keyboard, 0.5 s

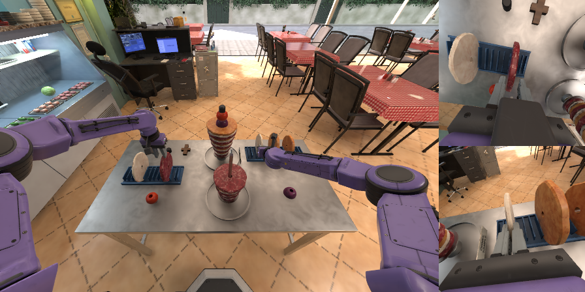R 242 596 588, -1 54 84, 100 0 1, 9. L -281 524 470, 0 100 8, 100 0 1, 29. Base. Head 0 45. Camera 718, 0 70 71, 100 0 0

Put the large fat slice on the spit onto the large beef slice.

R> a1 r83 s41 i2 q6 l2 x3
